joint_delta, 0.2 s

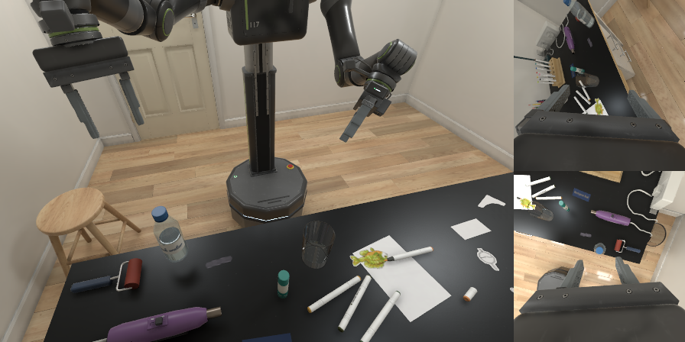R joints 75 36 33 29 -101 149, 734 -431 393, 23 8 -97, 34 -94 0, 60. L joints 43 3 78 40 -88 73, 670 50 247, 32 -62 -72, -69 37 -62, 110. Torso joints 769. Camera 1144 -276 594, -75 14 -65, 22 97 -4

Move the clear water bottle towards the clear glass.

L485478494543578611500
